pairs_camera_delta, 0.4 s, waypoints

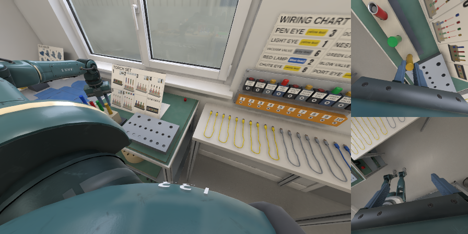R 481 67 50, 0 72 70, 79 43 -44, 110. L -393 -73 664, 0 72 69, 92 -27 29, 20. Base. Head 38 44. Camera 582, 0 -72 -70

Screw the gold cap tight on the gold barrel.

R: position x=+0 y=+0 z=+0 | L: position x=-1 y=+0 z=-1 rotation rx=-0.5 ry=+12.6 rz=+12.2 grip=-4 | base forward=+0 left=+0 turn_left=+0.0 | head pan=-0.1 tilt=+0.0
